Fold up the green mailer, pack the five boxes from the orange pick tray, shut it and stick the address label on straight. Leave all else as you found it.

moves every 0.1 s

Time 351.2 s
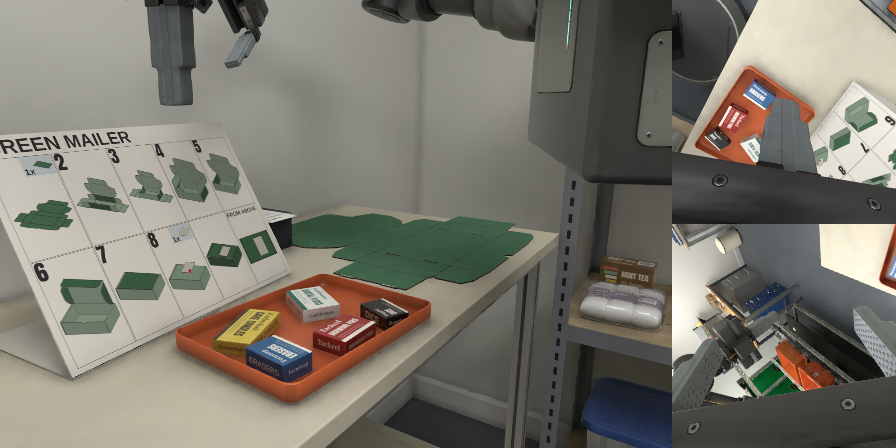C514 R459476426484558420530580552110e526450517 L466500359500600500404500527000e474414299

R503512493528482511500e481449467
R504511496532475512500e480441455
R505511499535469512500e480438443
R505509502536464512500e484437432
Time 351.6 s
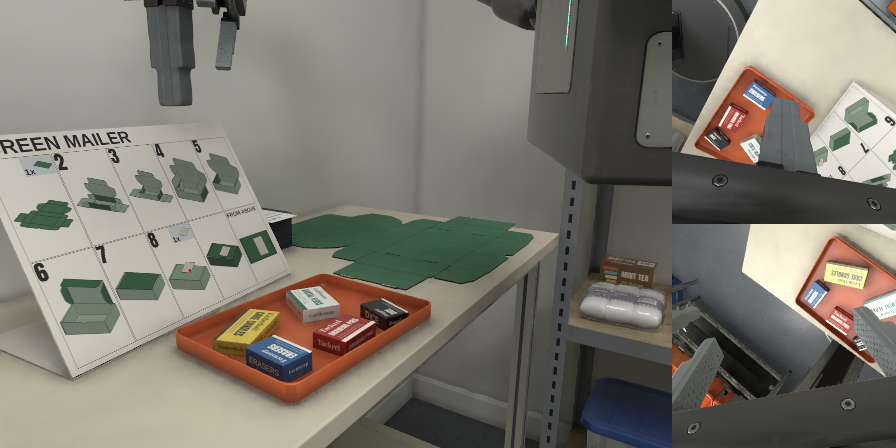C514 R460481425497587451490549587110e517428500 L466500359500600500404500527000e474414299

R504507506537461511500e489441426
R503504508534464509500
R502502508529471507500
R501501506518483504500
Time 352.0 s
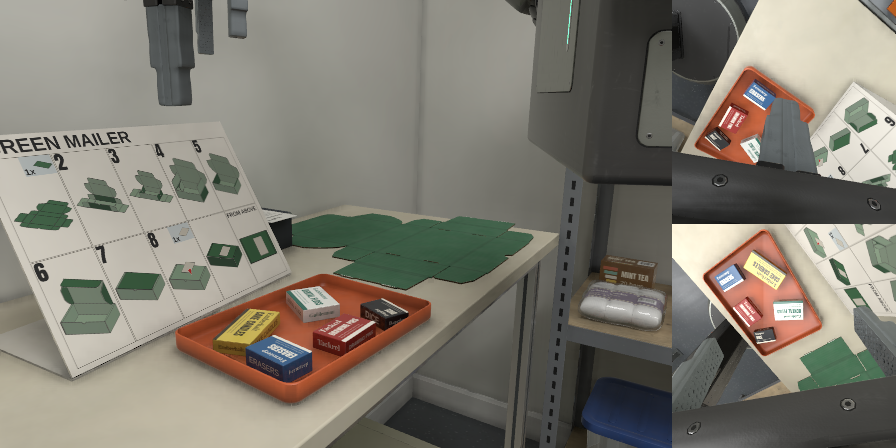C514 R461483428499600493445505584110e514408472 L466500359500600500404500527000e474414299

hold
R500501502501499500500
hold
R500500500
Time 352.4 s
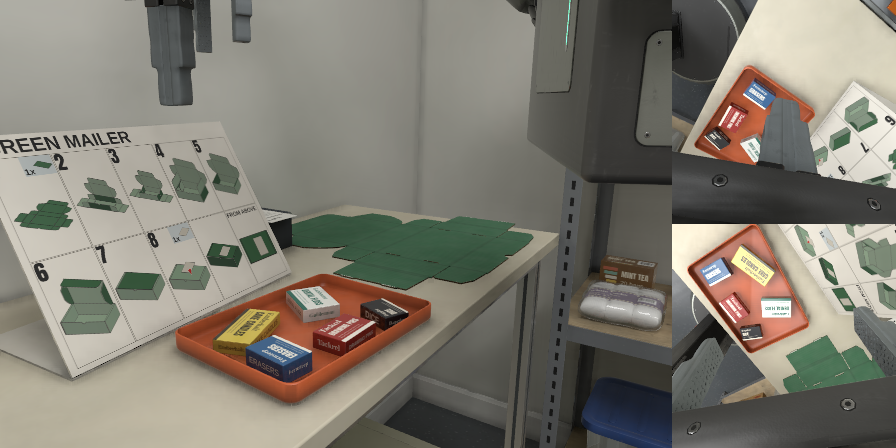C514 R461483429499600496443503582110e514406468 L466500359500600500404500527000e474414299

B500500496
B500500488
B500500477
B500500468
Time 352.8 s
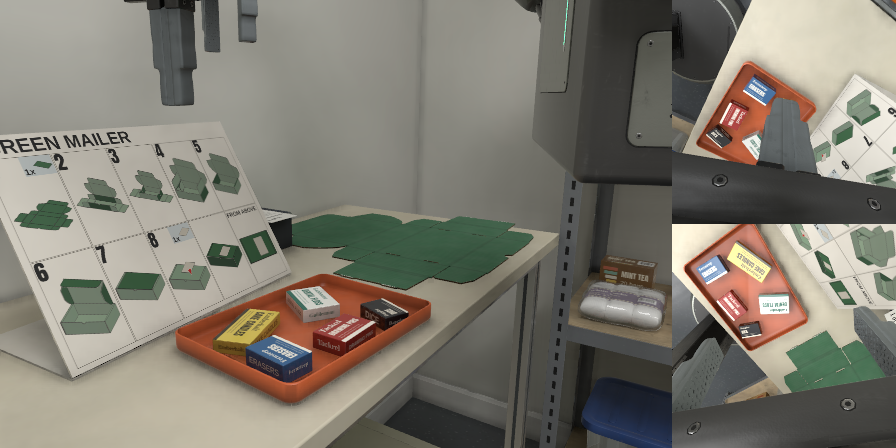C514 R464483433499600496447503585110e517406470 L465500364500600501405500531000e471414303

R501501504 B500500460
L500500503 B500500452
B500500444
B500500438
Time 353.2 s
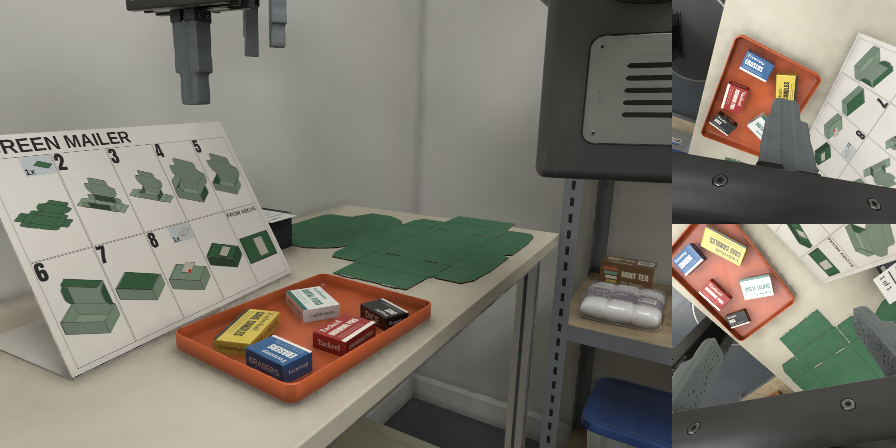C514 R474483451499600496460503592110e531406479 L465500382500600500411500545000e463414319

B500500433
R501499501 L501499501 B500500427
B500500421
B500500419
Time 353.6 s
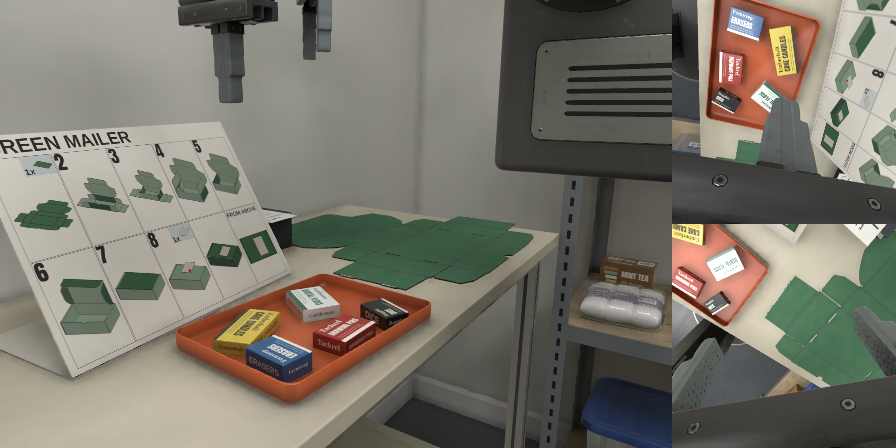C514 R490483470498600496478503598110e554406487 L468500404500600500421500561000e454414346

B500500417
R501500500 B500500417
B500500417
B500500417
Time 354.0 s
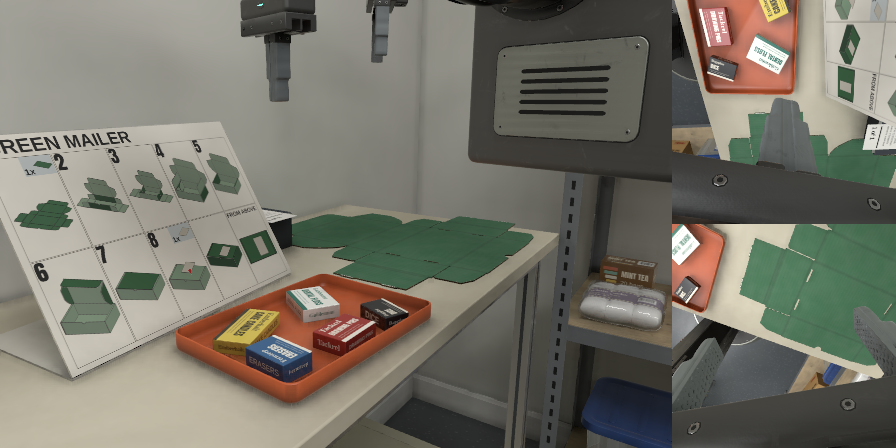C514 R517483490497600497503503600110e583406491 L479500431500600500438500579000e450414378

B500500419
B500500422
B500500426
B500500432
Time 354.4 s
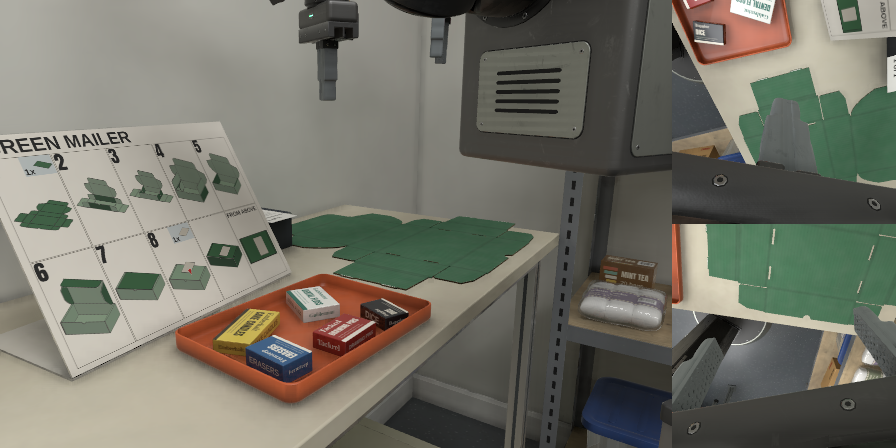C514 R549483503496600498528503596110e609406488 L497500456500600500460500592000e455414408

B500500436
B500500443
R499500499 B500500450
B500500460
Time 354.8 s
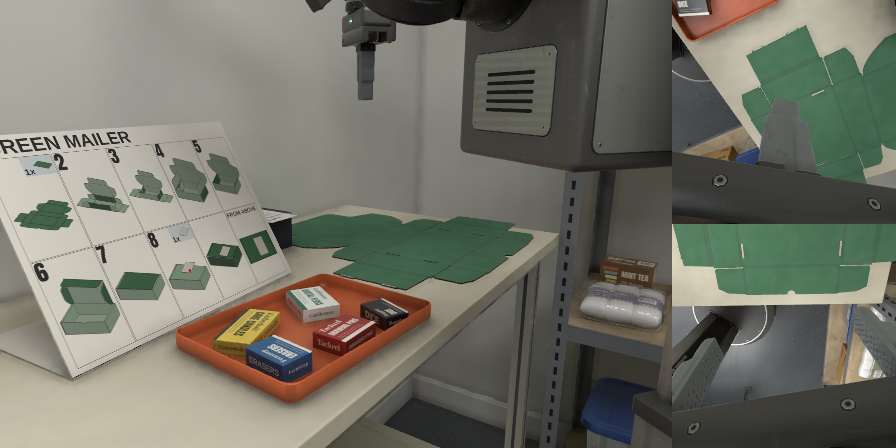C514 R570483507496600498543503590110e629406482 L511500469500600500475500597000e463414430

L499500499 B500500468
R498499499 B500500477
L498500499 B500500485
L498500499
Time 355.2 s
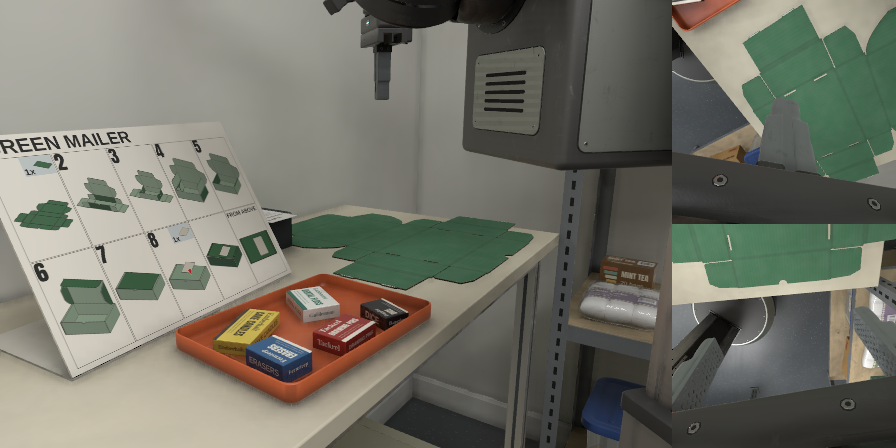C514 R578483507496600499549503587110e636406478 L517500473500600500481500598000e467414439

R499500500
hold
hold
hold
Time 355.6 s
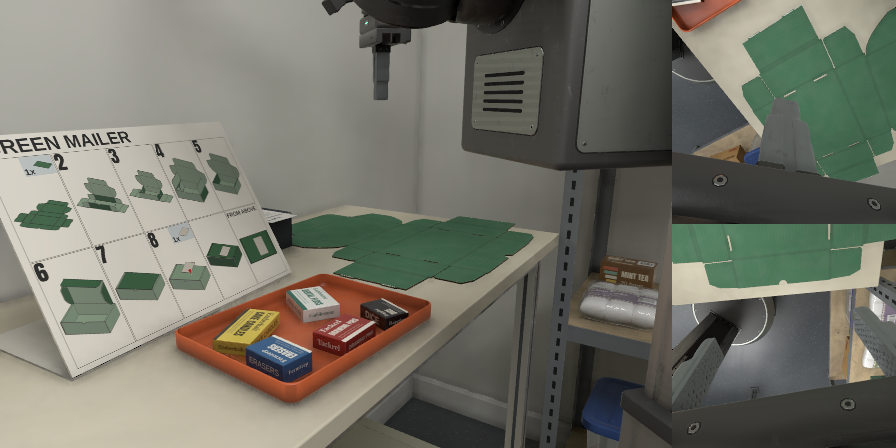C514 R577483507496600499549503587110e636406478 L517500472500600500481500598000e467414439

R500502501 L501502501
R498514504500501500500 L504513506500499500500
R496528509 L507526512500497500500
R494544515500502499500 L510540519500495500500
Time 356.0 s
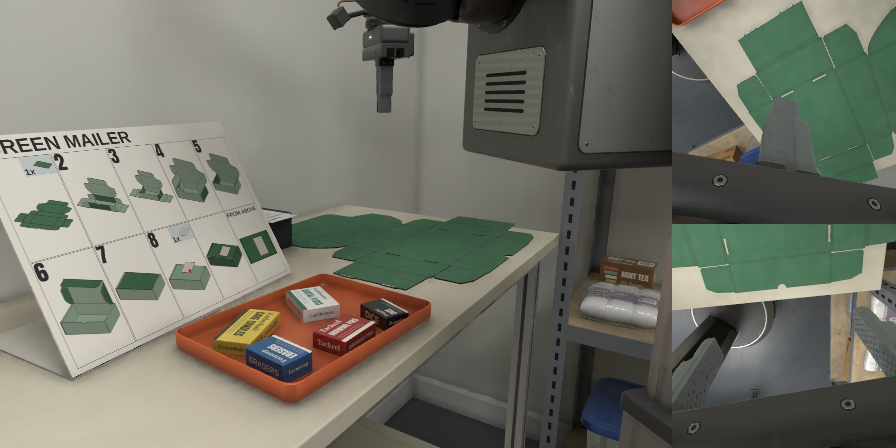C514 R576491509496600499550503587110e635409481 L519507475500600500478500598000e468418443

R492554520500503499500 L512549525500494500500
R492559520500503499500 L513554526500494500500e518535532
R492559519501503499500 L514555525500494500500e520536530
R492559518 L515555525501494500500
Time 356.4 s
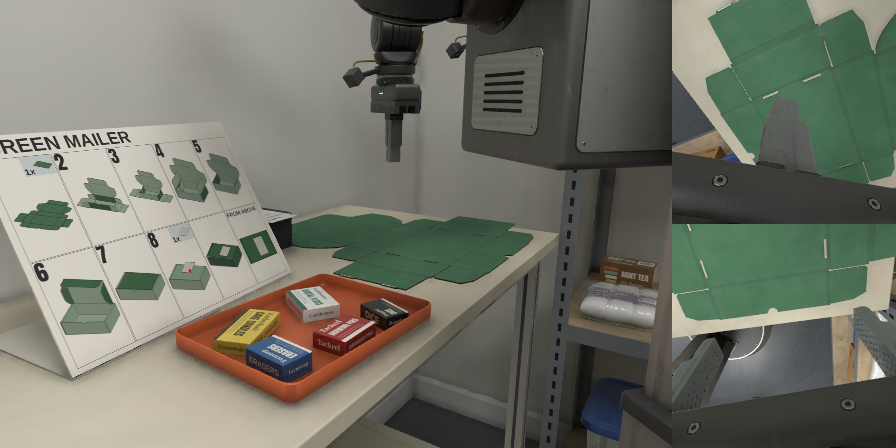C514 R573515518498600499553502585110e628424489 L524530486500600499470501595000e476432456

R491558518501502500500 L515554525501494500500
R492559519501503500500 L514554525501494500500
R492560520501503499500 L513553524500494500500
R492559520501503499500 L511545521501495499500e520534514
